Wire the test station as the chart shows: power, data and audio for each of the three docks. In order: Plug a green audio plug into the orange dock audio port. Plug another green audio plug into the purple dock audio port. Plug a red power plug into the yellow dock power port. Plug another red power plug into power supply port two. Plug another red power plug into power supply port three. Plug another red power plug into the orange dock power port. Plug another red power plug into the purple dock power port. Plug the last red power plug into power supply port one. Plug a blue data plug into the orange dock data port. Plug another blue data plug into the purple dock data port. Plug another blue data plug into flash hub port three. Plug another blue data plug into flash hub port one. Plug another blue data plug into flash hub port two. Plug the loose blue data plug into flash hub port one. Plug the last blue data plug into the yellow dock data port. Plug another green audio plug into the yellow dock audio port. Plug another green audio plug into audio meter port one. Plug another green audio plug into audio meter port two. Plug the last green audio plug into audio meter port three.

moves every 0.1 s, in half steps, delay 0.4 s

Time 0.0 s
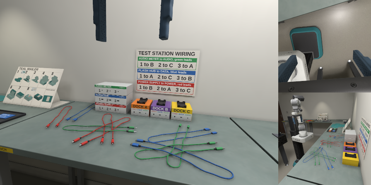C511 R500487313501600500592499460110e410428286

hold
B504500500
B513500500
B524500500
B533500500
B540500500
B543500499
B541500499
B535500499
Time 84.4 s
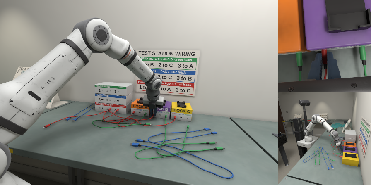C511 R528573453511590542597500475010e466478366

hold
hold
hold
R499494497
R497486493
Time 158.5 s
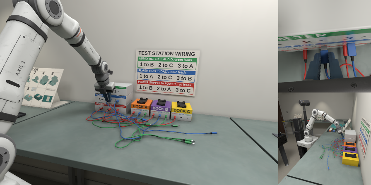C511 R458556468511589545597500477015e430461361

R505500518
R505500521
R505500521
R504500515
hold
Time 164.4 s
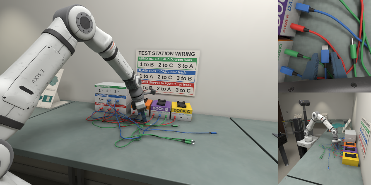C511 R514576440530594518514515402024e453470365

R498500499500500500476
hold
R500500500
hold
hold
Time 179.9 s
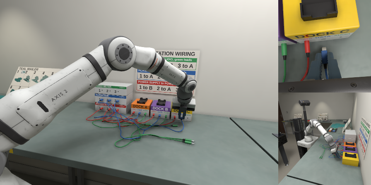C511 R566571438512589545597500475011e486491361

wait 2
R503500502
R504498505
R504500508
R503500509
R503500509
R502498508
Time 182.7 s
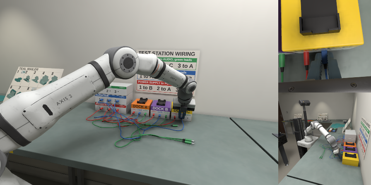C511 R568572444511588546597500477011e488497364

R501498506
R503498509
hold
hold
R501498506
R501498503
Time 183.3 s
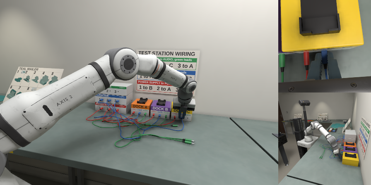C511 R568572444511589544597500477011e488498365

hold
R502498501
hold
hold
R500500500500500500500
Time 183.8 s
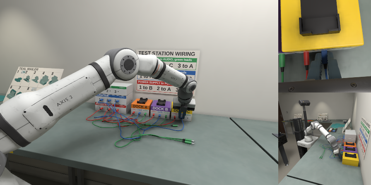C511 R568572444511589544597500477011e488498365

hold
hold
hold
R500500500500500500512
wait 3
R500498500
R499492497
R498484492
R497472483503504499500
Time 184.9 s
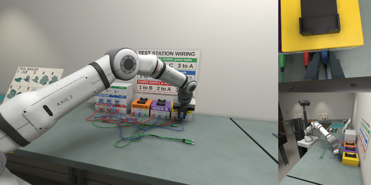C511 R568572444510589545597500477023e488498364

R494460474501510498500
R491456463500520500500
R492456456500532500500
R490464447499544502500
R487470441497552501500
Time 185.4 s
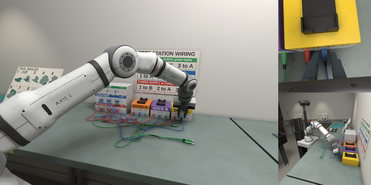C511 R568569442511589545597500476023e487495363

R488480439498554499500
R488488436500556500500
R487492433499556502500
R487494433497556501500
R487498433497556501500
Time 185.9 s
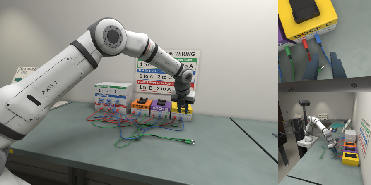C511 R565559429525589539584500445023e477479355

R487502433499558502500
R487504433500558500500
R486508435498556499500
R488510439497556501500
R489516444499552502500
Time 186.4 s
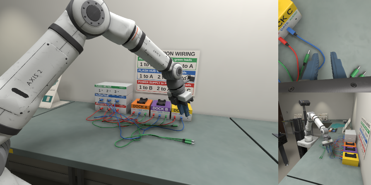C511 R562556411541589521545500411023e467468349

R492520456500544500500
R494520469500534500500
R497518486500520500500
R499514494498510499500
hold
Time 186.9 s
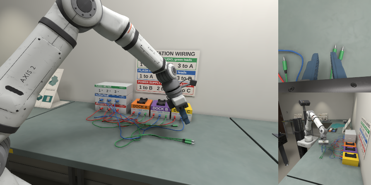C511 R558559395545589498495500400023e464465347

hold
R500500500500500500496
R497508501
R497520501500502500500
R499536502
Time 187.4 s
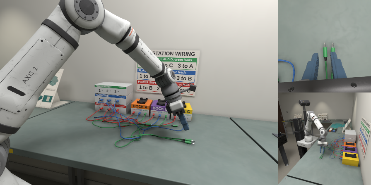C511 R557563390545589490477500403023e465466348

R504548501500502500500
R510546500500502500500
R514538497500502500500
R512526496
R511516495500500500495
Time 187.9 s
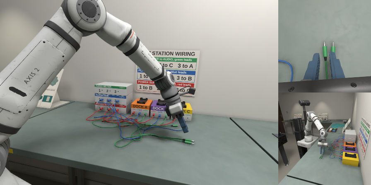C511 R557568391545589489476500403019e466468349

R510518492
R510518490500500500482
hold
hold
hold
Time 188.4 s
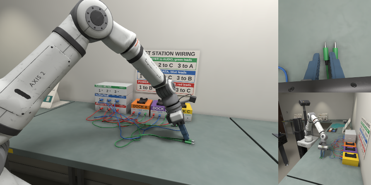C511 R559575391544589489475500403019e470471352

hold
hold
hold
hold
R504502501500500500500
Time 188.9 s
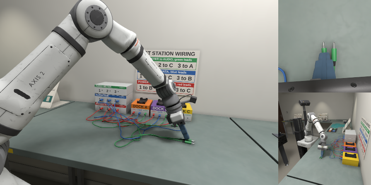C511 R559575390544589489475500403000e470471351

hold
hold
R501504498
R500500500
hold
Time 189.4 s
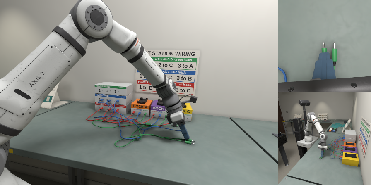C511 R559575390544589489475501403000e470471351

hold
hold
hold
R500500500500500500524
hold
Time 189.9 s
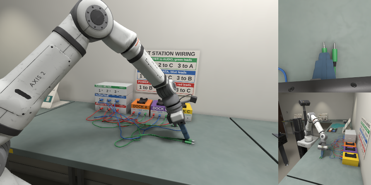C511 R559575390544589489475501403000e470471351

hold
hold
R501500498
hold
R501490498
R499468497
